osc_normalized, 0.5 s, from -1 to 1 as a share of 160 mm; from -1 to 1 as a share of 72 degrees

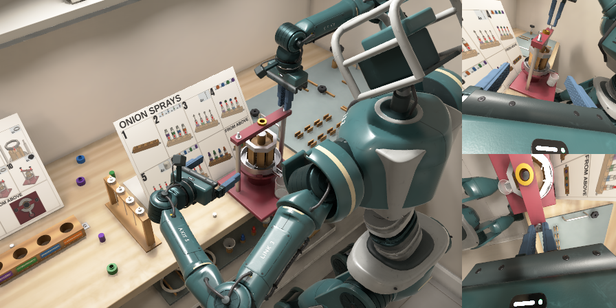R 368 4 253, 3 0 -100, 100 0 3, 14. L 327 282 203, 25 -95 -21, -97 -25 0, 109. Base. Camera -398 806 1057, 58 -46 -67, -64 -77 -3

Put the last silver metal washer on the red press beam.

[0.004, 0.000, -0.028, 0.000, 0.000, 0.000, 0.81, 0.000, 0.000, 0.000, 0.000, 0.000, 0.000, -0.97, 0.000, 0.000, 0.000]
